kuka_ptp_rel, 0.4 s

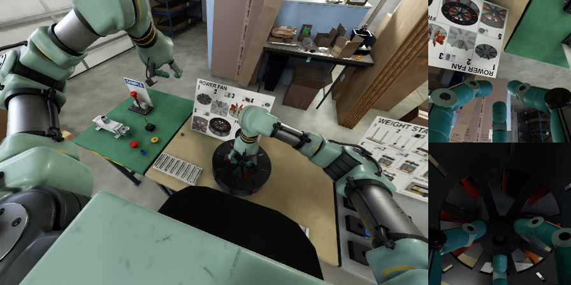R joints 67 11 -78 99 113 -126 67, 436 16 137, -1 -1 -100, 47 88 -1, 39, tips 0 -26 146, 25 13 146, -25 15 146. L joints 95 59 -62 122 123 -131 59, 505 320 439, 57 10 -82, -59 74 -33, 21, tips 0 19 147, 16 -9 147, -16 -9 146. Torso joints 428. Base. Head 19 52. Camera 97 27 676, 57 20 -80, 33 -94 0

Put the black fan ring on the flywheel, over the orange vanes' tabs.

R: PTP_REL {A1 -1.00, A2 0.00, A3 0.02, A4 -0.46, A5 -1.35, A6 0.42, A7 -0.88}
R: GRIP(24.9)
L: GRIP(21.1)
